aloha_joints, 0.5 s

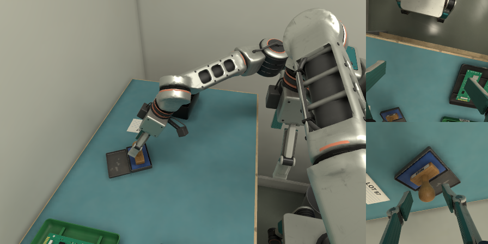R joints 109 0 -104 50 -118 80 -150, 807 -21 83, 50 1 -87, -2 100 0, 60. L joints 130 24 -83 104 -99 126 -139, 411 83 258, 0 0 -100, 0 100 0, 144. Torso joints 231. Camera 531 525 702, 17 -73 -66, -98 -22 0
[2.263, 0.413, -1.445, 1.808, -1.736, 2.206, -2.427, 1.00, 1.897, -0.008, -1.811, 0.869, -2.057, 1.403, -2.624, 0.42, 0.231]

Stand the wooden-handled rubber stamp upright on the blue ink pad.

[2.262, 0.414, -1.445, 1.808, -1.736, 2.206, -2.427, 1.00, 2.055, 0.143, -1.794, 1.187, -2.060, 1.519, -2.531, 0.72, 0.231]
